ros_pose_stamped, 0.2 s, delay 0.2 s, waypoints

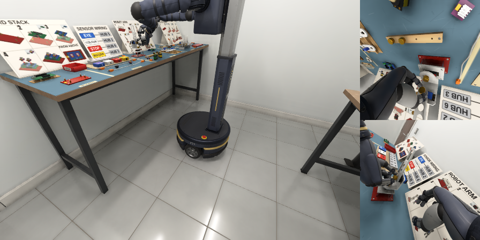R 706 -54 983, 15 21 -97, 55 79 26, 33, tips 15 23 124, 24 71 125, 7 71 125, -10 40 66, -21 39 59. L 650 89 958, 91 33 -26, 0 61 79, 6, tips 16 -32 124, 15 -62 125, 6 -44 65, -10 -40 58, -21 -40 52. Base. Camera -370 1202 1127, 39 -73 -55, -88 -48 2
right_pose: {position: {x: 0.7062, y: -0.0539, z: 0.9835}, orientation: {x: 0.299, y: 0.945, z: 0.125, w: 0.041}}
right_gripper: {position: 0.0327}
right_thumb: {thumb_x: 0.0149, thumb_y: 0.0231, thumb_z: 0.1243}
right_index: {index_x: 0.0236, index_y: 0.0706, index_z: 0.1254}
right_middle: {middle_x: 0.0066, middle_y: 0.0710, middle_z: 0.1253}
right_ring: {ring_x: -0.0096, ring_y: 0.0400, ring_z: 0.0664}
right_little: {little_x: -0.0215, little_y: 0.0392, little_z: 0.0592}
left_pose: {position: {x: 0.6496, y: 0.0888, z: 0.9577}, orientation: {x: 0.238, y: 0.756, z: 0.369, w: 0.485}}
left_gripper: {position: 0.0060}
left_thumb: {thumb_x: 0.0155, thumb_y: -0.0318, thumb_z: 0.1240}
left_index: {index_x: 0.0154, index_y: -0.0618, index_z: 0.1251}
left_middle: {middle_x: 0.0065, middle_y: -0.0437, middle_z: 0.0648}
left_ring: {ring_x: -0.0096, ring_y: -0.0404, ring_z: 0.0579}
left_little: {little_x: -0.0215, little_y: -0.0403, little_z: 0.0524}
base: {forward: 0.0000, left: 0.0000, turn_left: 0.000}

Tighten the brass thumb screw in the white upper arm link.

right_pose: {position: {x: 0.7060, y: -0.0527, z: 0.9838}, orientation: {x: 0.299, y: 0.945, z: 0.124, w: 0.042}}
right_thumb: {thumb_x: 0.0150, thumb_y: 0.0233, thumb_z: 0.1244}
right_index: {index_x: 0.0236, index_y: 0.0704, index_z: 0.1254}
right_middle: {middle_x: 0.0065, middle_y: 0.0707, middle_z: 0.1252}
right_ring: {ring_x: -0.0096, ring_y: 0.0400, ring_z: 0.0665}
right_little: {little_x: -0.0213, little_y: 0.0393, little_z: 0.0590}
left_pose: {position: {x: 0.6493, y: 0.0897, z: 0.9579}, orientation: {x: 0.075, y: 0.837, z: 0.116, w: 0.530}}
left_gripper: {position: 0.0123}
left_thumb: {thumb_x: 0.0157, thumb_y: -0.0274, thumb_z: 0.1239}
left_index: {index_x: 0.0153, index_y: -0.0656, index_z: 0.1252}
left_middle: {middle_x: 0.0064, middle_y: -0.0438, middle_z: 0.0665}
left_ring: {ring_x: -0.0096, ring_y: -0.0399, ring_z: 0.0592}
left_little: {little_x: -0.0214, little_y: -0.0393, little_z: 0.0528}
